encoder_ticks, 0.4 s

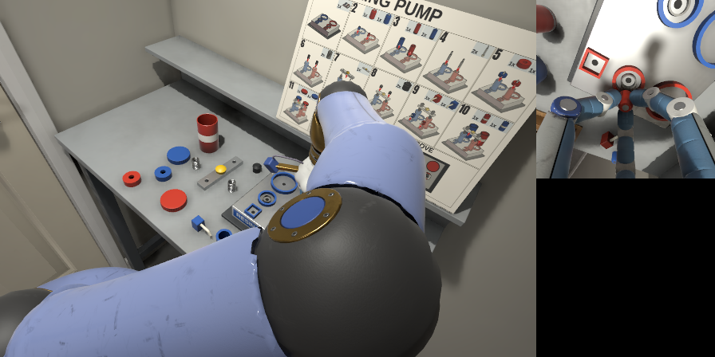R joints -113 -51 -105 103 -53 70 31, 491 -131 92, -1 0 -100, 99 -11 -1, 11, tips 0 -14 146, 12 7 146, -12 7 146. Torso joints 530. Base. Camera 105 -231 589, 61 32 -73, 54 -84 8
762,1467,853,3226,1445,2849,2396,11,0,-14,146,12,7,146,-12,7,146,530,0,0,2048

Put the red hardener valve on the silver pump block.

756,1464,848,3244,1438,2829,2414,0,0,-6,142,2,0,140,-1,1,140,530,0,0,2048
